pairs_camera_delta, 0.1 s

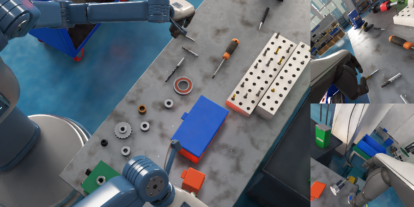R 98 311 1024, 3 39 92, 81 54 -25, 136, tips 21 -15 175, 30 148 177, 6 149 178, -18 150 173, -40 147 146. L 113 -313 1588, 3 39 92, -61 73 -29, 6, tips 24 -47 154, 25 -87 156, 9 -62 105, -14 -57 94, -30 -56 84. Camera 1370, -3 -39 -92

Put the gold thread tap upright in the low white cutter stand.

R: position x=+0 y=+0 z=+0 rotation rx=-0.1 ry=+0.1 rz=+0.0 | L: position x=-2 y=+0 z=+1 rotation rx=+0.0 ry=-0.3 rz=+0.1 grip=+1 thumb thumb_x=+0 thumb_y=+0 thumb_z=+0 index index_x=+0 index_y=+0 index_z=+0 middle middle_x=+0 middle_y=+0 middle_z=+0 ring ring_x=+0 ring_y=+1 ring_z=+0 little little_x=+0 little_y=+0 little_z=+0
